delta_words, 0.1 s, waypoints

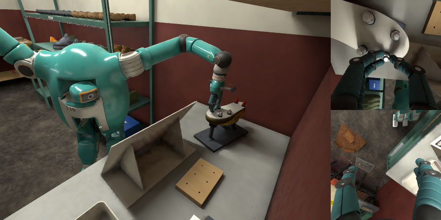R -673 133 438, 0 100 0, 100 0 7, 126, tips 0 -75 146, 12 74 147, -12 74 147. L 253 402 720, 0 100 1, -60 1 -80, 9, tips 0 16 145, 12 -10 146, -12 -11 145. Base. Camera 600, 2 51 86, 100 -4 0

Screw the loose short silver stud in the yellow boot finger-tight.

R up 1 away 1 L away 1 cw 8 close 9t500481491i500513494m500512495 B500500500
